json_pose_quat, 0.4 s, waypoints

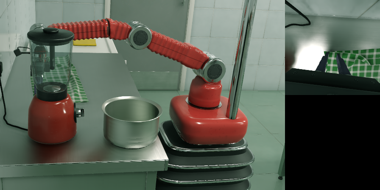R 795 113 15, 5 0 -100, -9 -100 -1, 34. Camera 690 1697 693, -19 -90 -38, -98 18 7
{"arm": {"position": [0.795, 0.113, 0.015], "rotation": [0.003, -0.999, 0.045, -0.023], "gripper": 0.034}}

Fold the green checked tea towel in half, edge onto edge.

{"arm": {"position": [0.794, 0.109, 0.014], "rotation": [0.002, -0.999, 0.043, -0.025], "gripper": 0.024}}
